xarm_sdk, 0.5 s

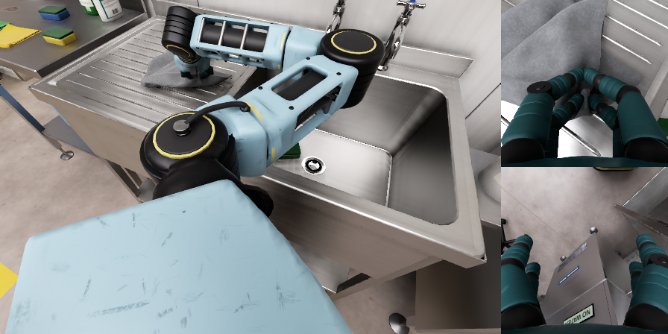R 418 -242 1033, 0 0 -100, 0 100 0, 112, tips 19 -66 131, 19 66 131, -19 66 131, -19 -66 131. L 142 697 951, 13 68 -72, 98 -19 0, 0, tips 19 5 132, 19 -6 132, -19 -7 133, -19 11 133. Camera 78 70 1300, 20 56 -80, 94 -34 0
right.set_servo_cartesian([418.0, -242.2, 1033.1, -179.9, -0.1, -180.0])
right.set_gripper_position(850)
right.move_thumb(18.6, -65.9, 131.1)
right.move_index(18.6, 65.8, 131.2)
right.move_middle(-18.6, 65.8, 131.2)
right.move_ring(-18.6, -65.8, 131.2)
left.set_servo_cartesian([141.7, 697.4, 950.7, 180.0, -44.1, 79.0])
left.set_gripper_position(0)
left.move_thumb(18.7, 5.1, 131.5)
left.move_index(18.6, -5.6, 132.4)
left.move_middle(-18.6, -7.1, 133.0)
left.move_ring(-18.6, 11.2, 132.7)

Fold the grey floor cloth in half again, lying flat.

right.set_servo_cartesian([418.0, -242.1, 1033.1, -180.0, -0.1, -180.0])
right.move_thumb(18.6, -65.8, 131.2)
right.move_index(18.6, 65.7, 131.2)
right.move_middle(-18.6, 65.7, 131.2)
right.move_ring(-18.6, -65.7, 131.2)
left.set_servo_cartesian([141.7, 697.5, 950.8, 180.0, -44.1, 79.0])
left.set_gripper_position(188)
left.move_thumb(18.7, 20.8, 131.2)
left.move_index(18.6, -20.7, 130.9)
left.move_middle(-18.6, -22.5, 130.7)
left.move_ring(-18.6, 21.0, 131.3)
